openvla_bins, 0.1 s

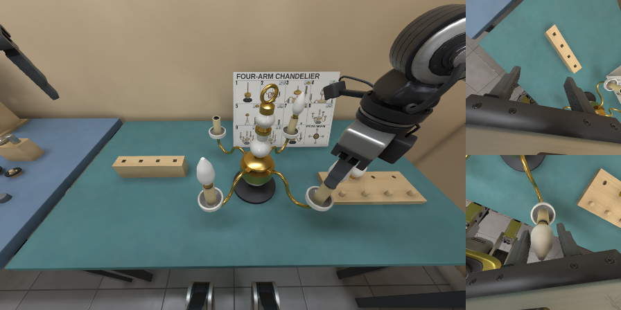R 207 37 306, -1 70 71, 78 -44 45, 45. L -354 -91 256, -8 53 84, 77 -50 40, 76. Base. Head 0 46. Camera 477, 0 -70 -72

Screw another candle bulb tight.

128 128 128 128 130 130 12 128 128 128 128 128 128 176 128 128 128 128 128
